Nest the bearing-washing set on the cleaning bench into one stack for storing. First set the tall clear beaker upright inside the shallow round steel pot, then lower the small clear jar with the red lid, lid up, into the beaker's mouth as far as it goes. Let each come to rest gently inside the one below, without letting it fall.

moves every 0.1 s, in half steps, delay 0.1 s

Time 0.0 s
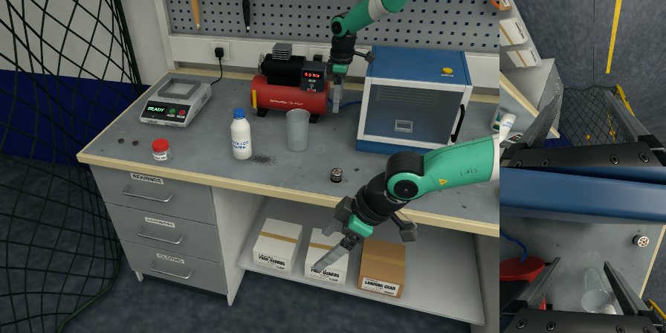C538 R561656524500600500469500405080e588552490 L527655379454588515468500405080e602565354

hold
R491494508503502502500
R476486522506504505500
R449472536511508511500
R424456552519512518500
R405450550523516526500
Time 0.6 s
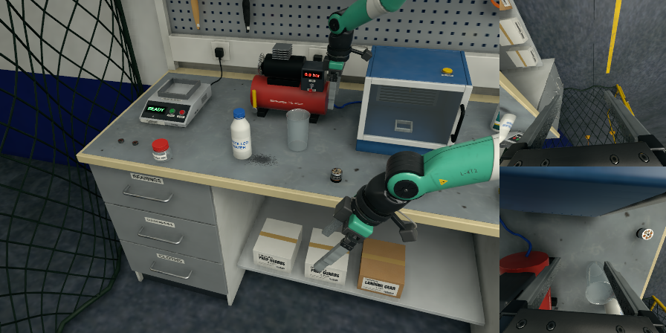C538 R557654528496600504466503406080e588552490 L527655379454588515468500405080e602565354

R401450537525518530500
R410456508523520533500
R426464478520522536500
R453468450516524538500
R478466434513524538500
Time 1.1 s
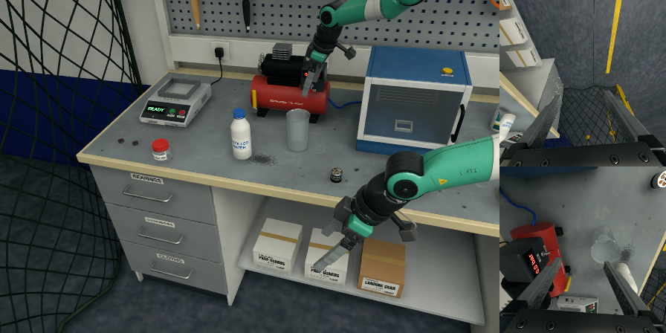C538 R538644531477595522452509413080e589556481 L527655379454588515469500405080e602565354

R497460432512522537500
R511456440510518533500
R516458454506516528500
R516464469504512521500
R512476481502508514500
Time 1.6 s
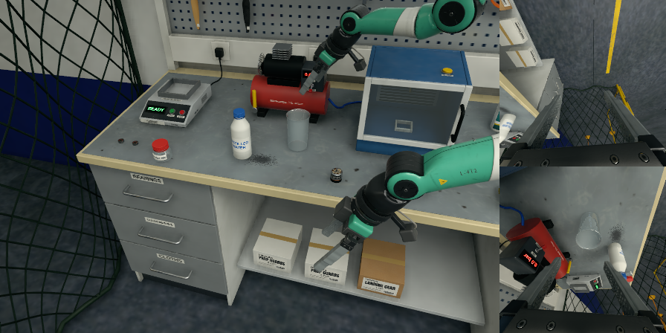C538 R538636519460585534438502421080e606566462 L527655378454588515469500405080e602565354

hold
R502496497
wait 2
R500502500 L500502500
R500510500e500510500 L500510500e500510500
R500526500e500526500 L500526500e500526500
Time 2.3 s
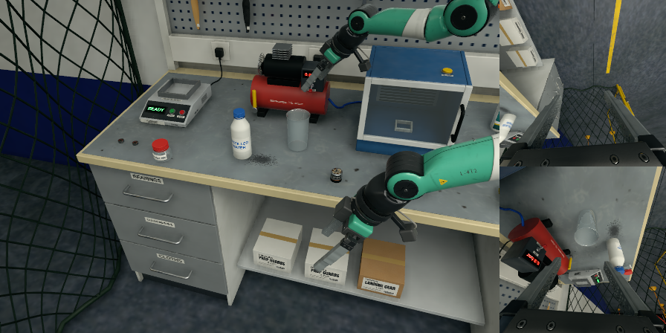C538 R539633518457583535436500423080e611567459 L527655379454588515468500405080e602565354

R500546500e500542500 L500546500e499544502
R500562500e499552502 L500562500e494554501
R500566500e499554502 L500566500e493556502
R500560500e499554502 L500560500e497554500
R500554500e500554500 L500554500e500554500
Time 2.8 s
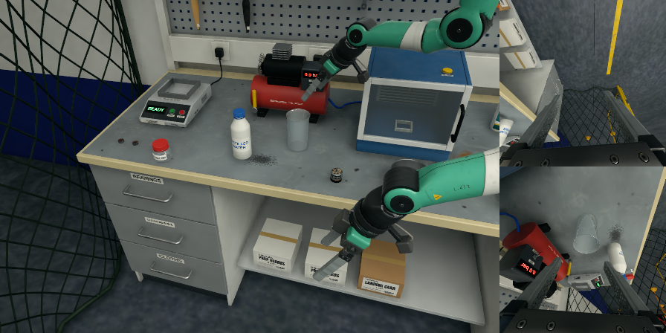C538 R539643518457583535436500423080e611574459 L527664379454588515468500405080e601573354

R500552500e500554500 L500552500e501554498
R500548500e501554498 L500548500e504554498
R500538500e502550497 L500536500e508548496
R500520500
hold
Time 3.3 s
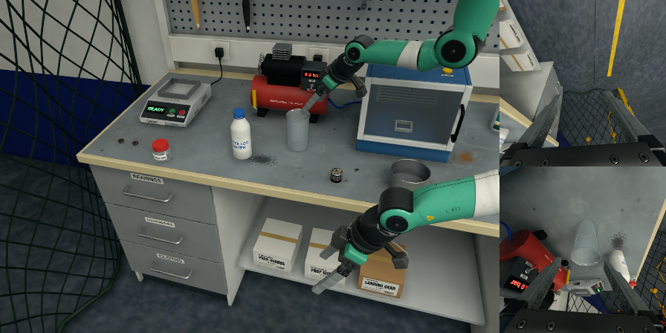C538 R539653518457583535436500423080e611585459 L527675379454588515468500405080e601584354

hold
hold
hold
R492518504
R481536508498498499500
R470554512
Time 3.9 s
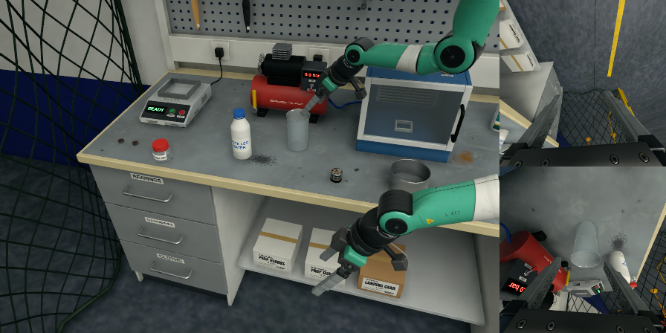C538 R539654518457583535436500423080e611587459 L527676379454588515468500405080e602585354

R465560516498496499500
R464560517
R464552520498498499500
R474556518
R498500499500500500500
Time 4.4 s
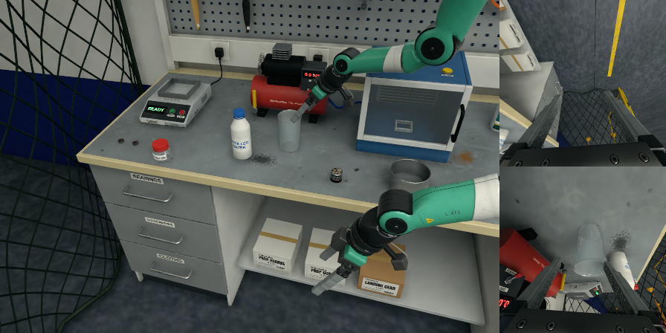C538 R532662521455583533439498421080e602585466 L527676379454588515468500405080e602585354

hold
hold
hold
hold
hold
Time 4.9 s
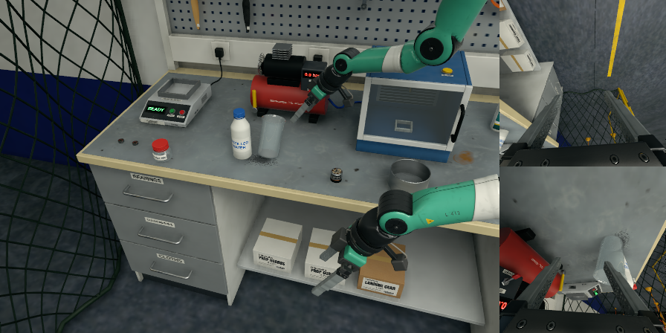C538 R531662521455583532439497421080e602585466 L527676379454588515468500405080e602586354

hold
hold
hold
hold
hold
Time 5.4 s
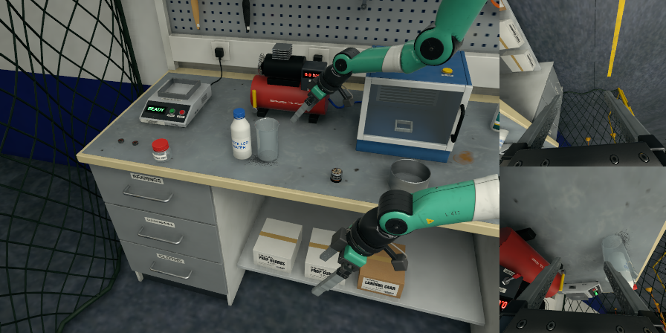C538 R531662521455583533439498421080e602585466 L527676379454588515468500405080e602585354

R505496481500498500500
R509490459501494498500
R517482429500488497500
R522476410501482496500
R521472408501482496500
R522472413502482497500
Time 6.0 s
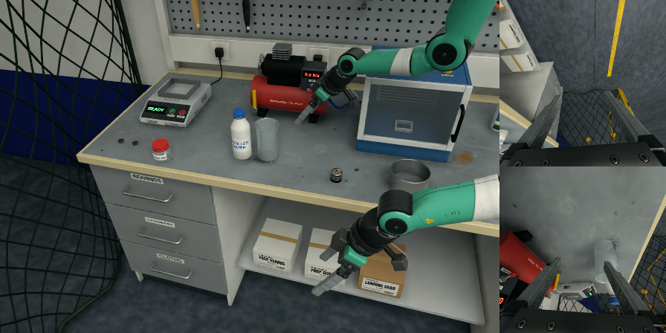C538 R533660512454584530443499418080e608587460 L527676379454588515469500405080e602585354

R517478432503486500500
R515484451503488502500
R508492473
R503496487
hold
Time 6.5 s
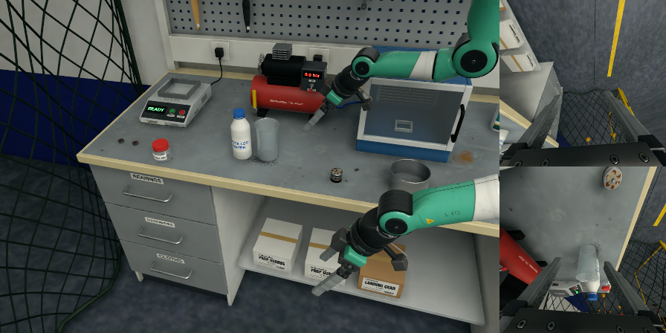C538 R537655498452583528451501413080e618588453 L527676378454588515468500405080e602585354

hold
hold
B501500500
B509500500
B525500500
R496498502 B541500500
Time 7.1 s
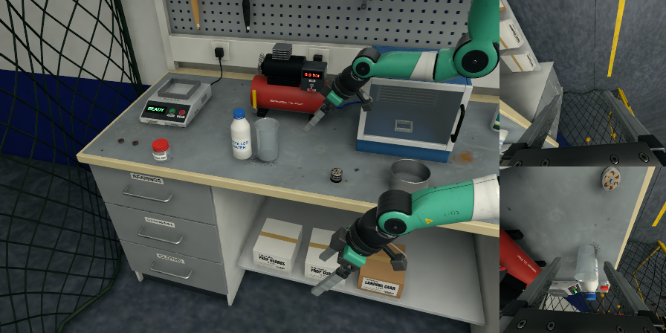C538 R536655498452583527452501413080e618588453 L526676379455588515468500405080e601585354

L493498502 B550500500
B549500500
B540500500
B523500500
hold
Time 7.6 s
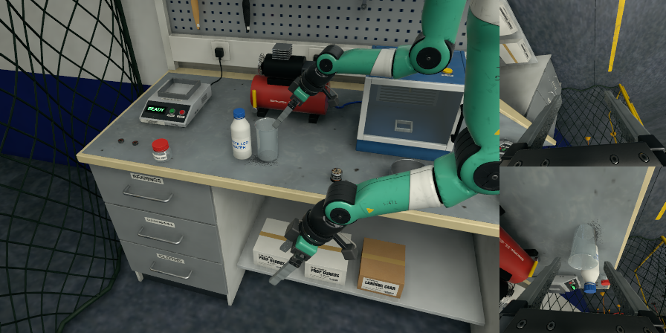C538 R514655505452583527451501413080e597588460 L504676386454588515468500405080e581585361

hold
hold
hold
hold
R500502500
R493514502
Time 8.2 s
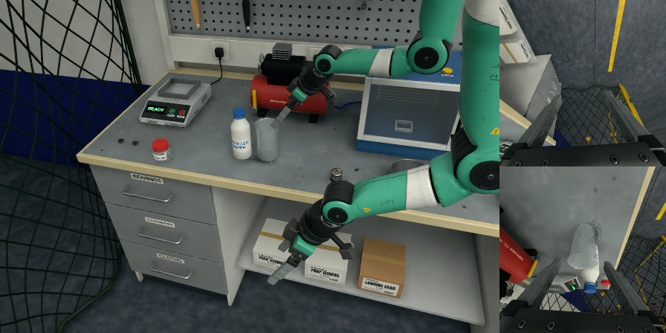C538 R514655505452583527451501413080e596588461 L504676386454588515468500405080e579585361

R486530505498500499500
R482544506
R481550508
R480550510498498499500
R475546513
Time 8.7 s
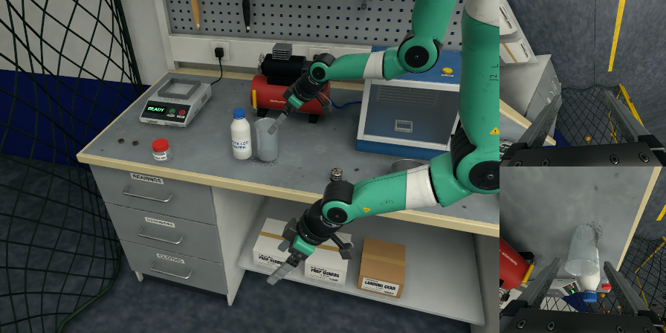C538 R511662507452584527452500413080e591588463 L504676386454588515468500405080e579585361

R469538517
R465530519498500499500
R462522519
R464516517
R469510517
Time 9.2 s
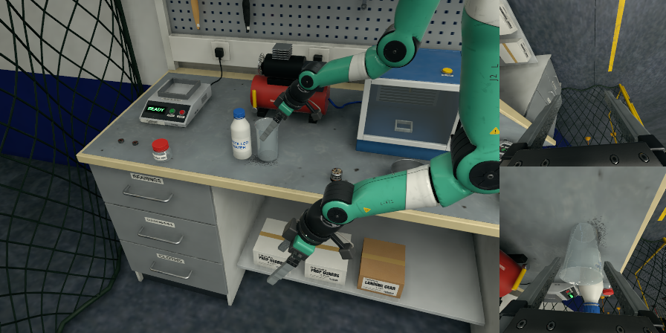C538 R505669510452584526452500412080e581586469 L504676386454588515468500405080e579585361

R476508512
R483506509
R488504506
R492502504
hold
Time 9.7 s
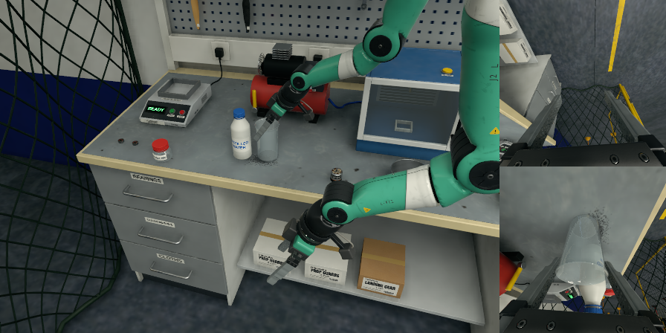C538 R500671512453584526452500412080e574584472 L504676386454588515468500405080e579585361

hold
hold
R500500500500500500495
hold
R500500500500500500495
R500500500500500500495
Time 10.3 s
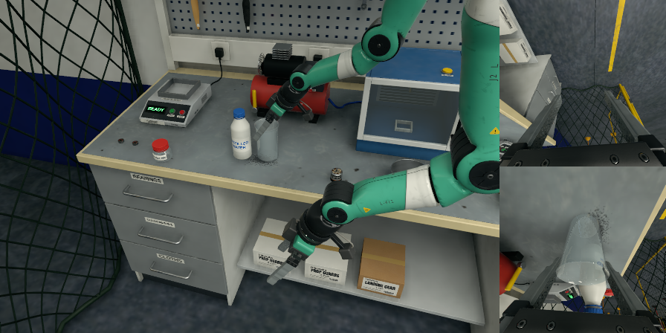C538 R500671513453584526452500412076e573584473 L504676386454588515468500405080e579585361

hold
R500500500500500500495
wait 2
R503486500 L499494502
R506470495 L497488500
R518454474500496500500 L494478501
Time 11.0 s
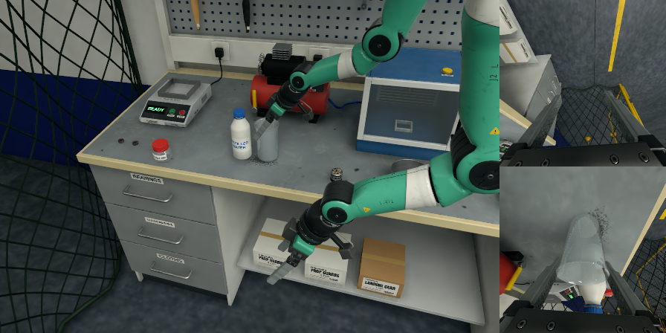C538 R500670512453584526452500412076e573584473 L504675386454588515469500405080e579585361

R532448446500490500500 L493472502
R541452415500482500500 L493464502
R544458392500476500500 L493460502500500503500
R545468378500470500500 L493456502
R550472371500466500500 L493454502
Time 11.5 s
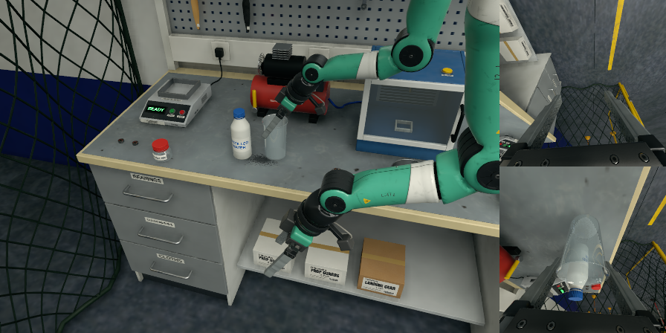C538 R507660499451584521461500408076e588587464 L503669387454587515469500405080e581585360

R554476372499464502500 L493456502
R557476375499462502500 L494458501502500501500
R563478377497460500500 L497464500
R567476382498458499500 L497468500
R567476398498462499500 L499472502
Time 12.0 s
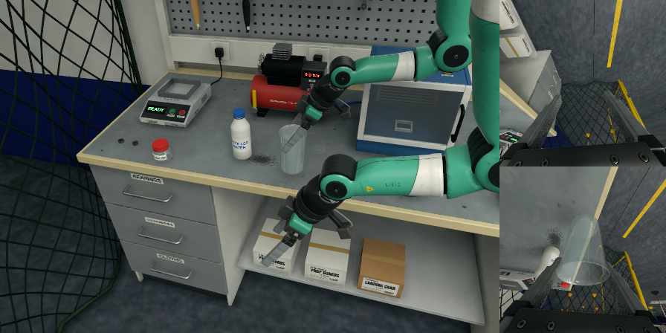C538 R518655473447584508485500401076e607586459 L502660387453587516469500405080e584584360

R562476414500466500500 L499478502
R550480435499472502500 L499482502
R537484453499478502500 L499486502
R521490473
L500496500
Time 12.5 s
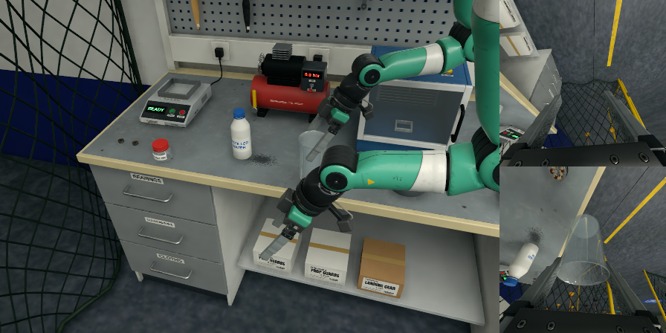C538 R529650458446584497506500400076e620583463 L501656387453587516469500405080e585584359

hold
hold
hold
B500500496
R500500500 B500500489
B500500480
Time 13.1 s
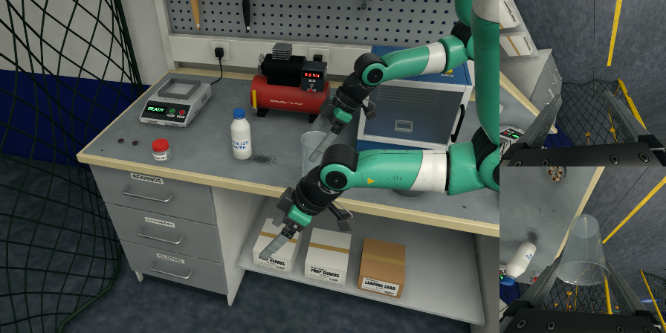C538 R530650457446584496507500400076e621582464 L501655388453587516468500405080e585583359

B500500472
B500500464
B500500456
B500500448
B500500441
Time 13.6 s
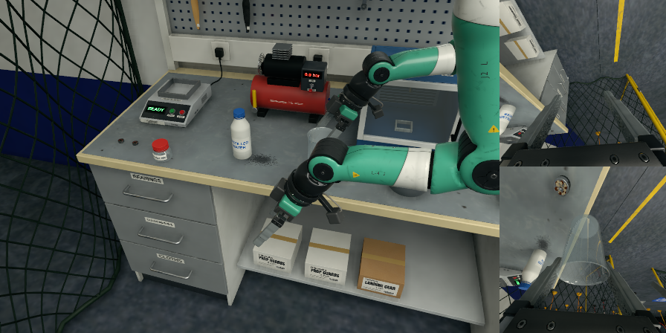C538 R535650462446584502495500400076e626582459 L499655397455587521457500410080e580583359

B500500435
B500500429
B500500424
B500500419
B500500416
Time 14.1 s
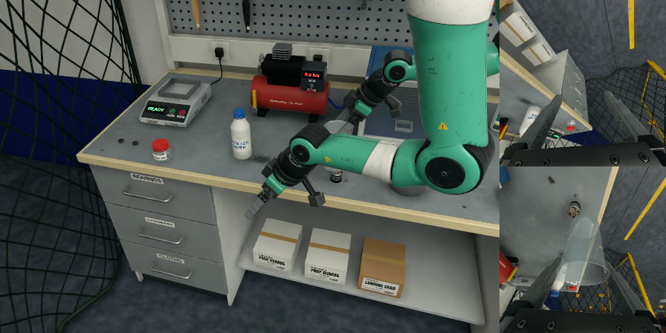C538 R548650471448584515472500404076e635582447 L497655416461587531437500422080e567583360

B500500413
B500500411
B500500410
B500500409
B500500410
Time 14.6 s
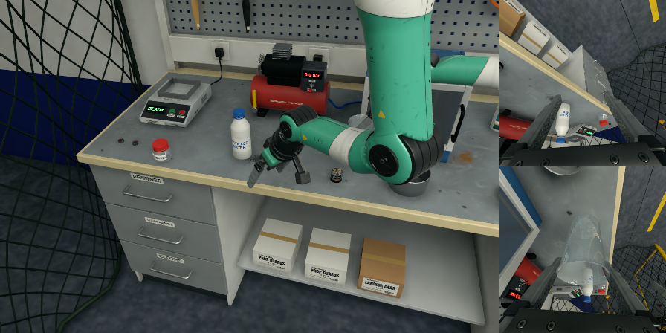C538 R566650477455584530444500417076e642582428 L501655441473587542416500445080e551583365

B500500411
B500500413
B500500415
B500500419
B500500423
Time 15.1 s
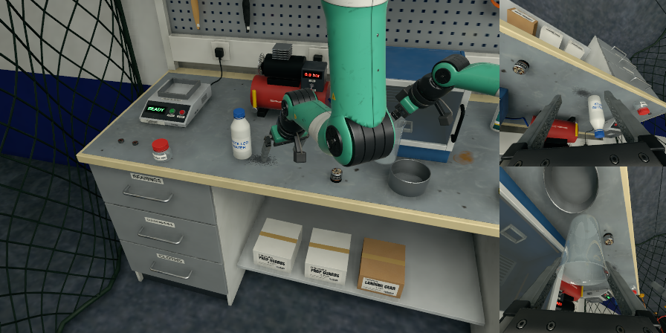C538 R586650478466584542422500438076e643582408 L512655462486587548404500473080e537583376

B500500429
B500500434
B500500441
B500500447
B500500455
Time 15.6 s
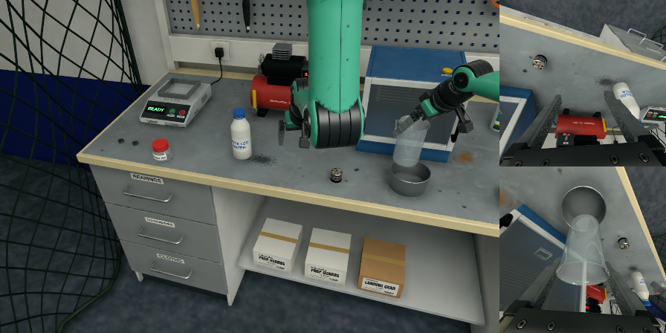C538 R600650474477584549409500458076e640582392 L525655476498587550400500496080e529583387

B500500463
B500500471
B500500479
B500500487
hold
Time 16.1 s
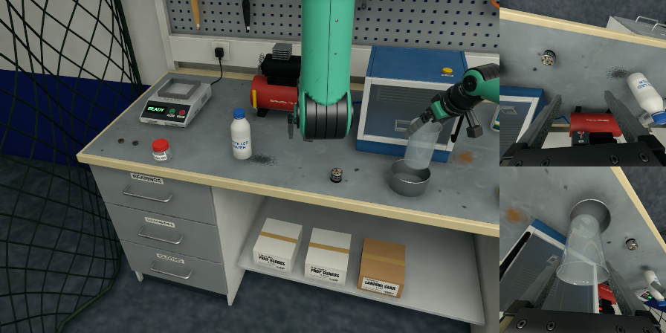C538 R607650471483584551405500468076e637582385 L532655482504587550400500507080e526583393

hold
hold
R491516498500498500500
R483534499500496500500
R481550498500492500500
R486556499500492500500
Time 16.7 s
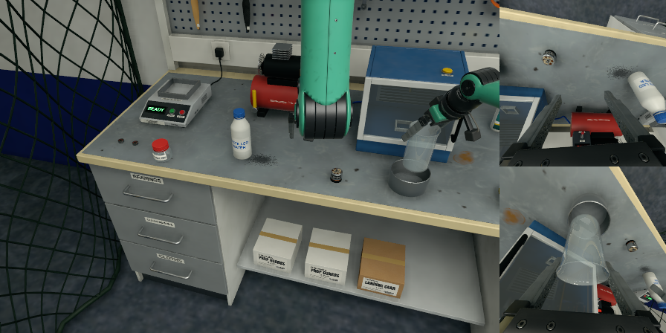C538 R606653471482584551406500467076e637583385 L533655482504587550400500507080e526583393

R491556498
R496554499
R498548499
R500542500
R500534500
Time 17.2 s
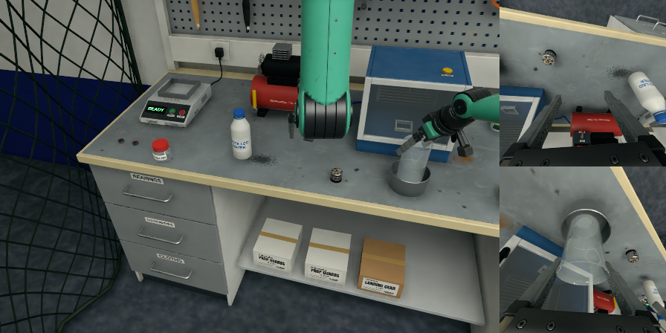C538 R604665471481584551407500464076e636584389 L533655482504587550400500507080e526583393

R501528498
R500520500
R500514500
R500508500
hold
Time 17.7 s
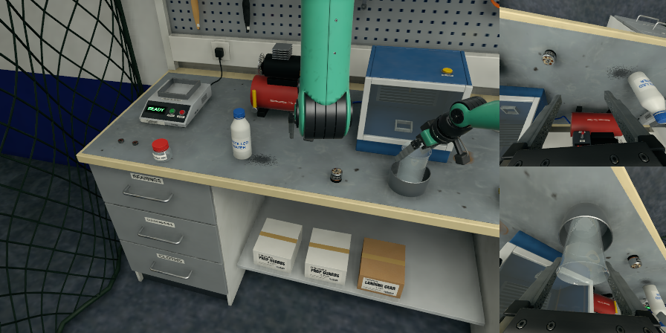C538 R604670471481584550407500464076e635585392 L533655482504587550400500507080e526583393

hold
R501502498
hold
hold
R501502498500500500514
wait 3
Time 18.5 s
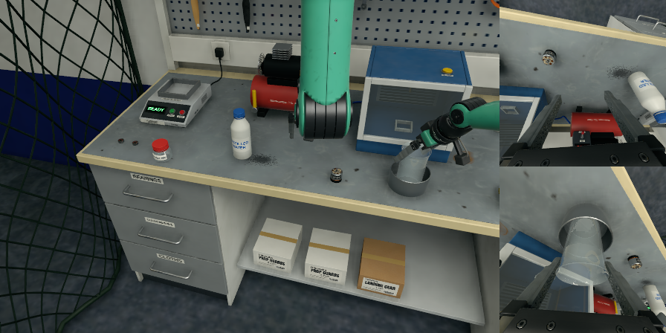C538 R604670471481584550407500464080e635585392 L533655482504587550400500507080e526583393

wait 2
R502492494 L491496505500496500500
R508476481 L475492516503488500500
R513450467 L450484532507478501500
R516422459503500500500 L423476547510468500500
R507404452503494500500 L400468557512462501500
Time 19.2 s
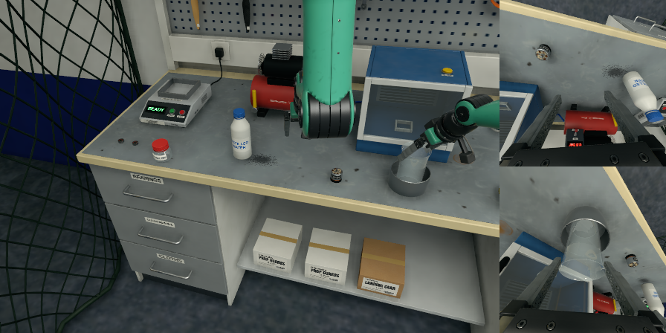C538 R605665468481584550407500464080e636584389 L528654485500586551400500500080e528584394

R487402449502482501500 L383464559513458503500
R463416443500470500500 L373462556515456504500
R445442444500460500500 L367462551514456505500
R437466444498456499500 L363462546515458507500
R435484444497454500500 L362462540514460508500
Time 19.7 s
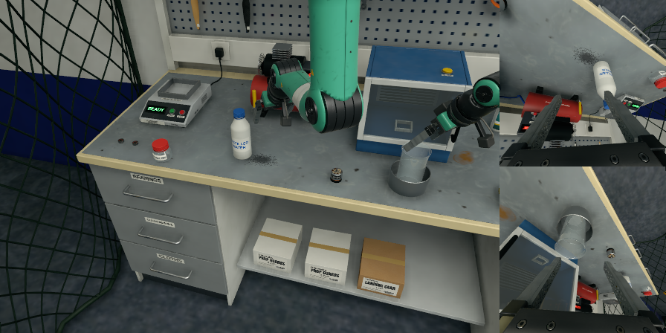C538 R601648457473584547414501449080e646578378 L504647496484580557404501471080e532586403

R437494441497454500500 L360462533514462508500
R440500438497454500500 L360462530512464507500
R442504435498452499500 L359460527511466509500
R445506434498452499500 L359460525511468509500
R450510431498452499500 L359460522510470510500
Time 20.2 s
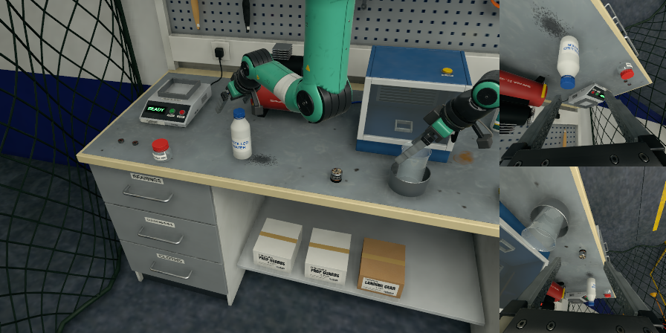C538 R588647445460585535435501424080e656577385 L476639504465574558415501448080e530588415

R455510427497454498500 L360460520510472510500
R461510424497454498500 L361458519508474509500
R467508421497454498500 L361454519508476509500
R474504419498454499500 L362452517508478509500
R483502418498454499500 L364452518508480509500
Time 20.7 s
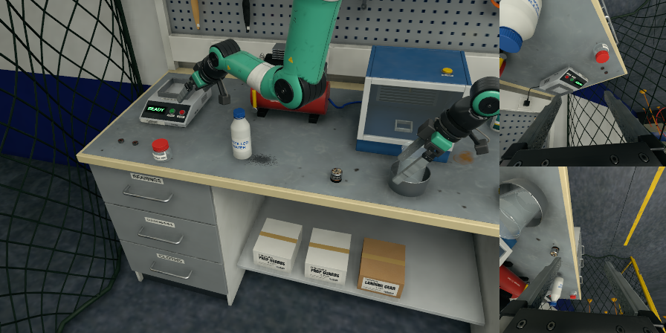C538 R580649430453586520463501407080e662578396 L447630508451568555426500433080e520587428

R489498423498456499500 L374452516508482509500
R496496431498460499500 L386454516507486508500
R500494442498466499500 L409462513505488506500
R502494456498476499500 L430470512504492505500
R502494471497484500500 L455480508502494504500
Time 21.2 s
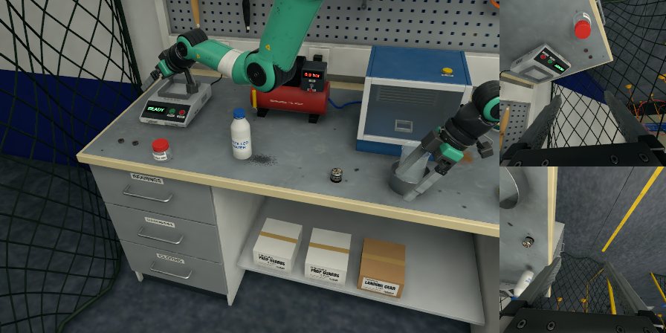C538 R578649416450587506490501400080e666577407 L423621511442562552433500425080e506582438

R501496483 L476488504
hold
hold
hold
hold
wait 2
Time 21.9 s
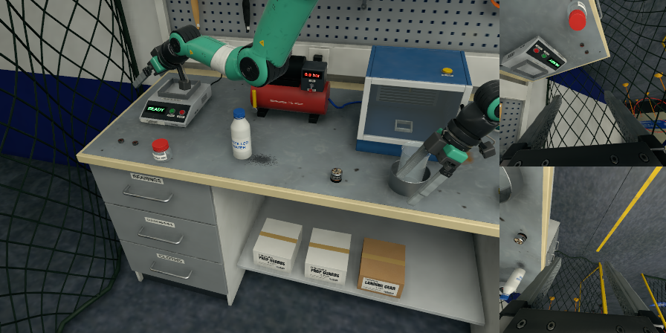C538 R578648413450586502495500400080e667577409 L419619512440561552435500424080e502580440

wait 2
R500504500 L502504501
R500512500e500510500 L502512501e501512498
R500524500e500524500 L502524501e501524498
R500536500e500540500 L500538500e501540498
R500550500e500550500 L500550500e500550500
R502562501e497556500 L500562500e500554500
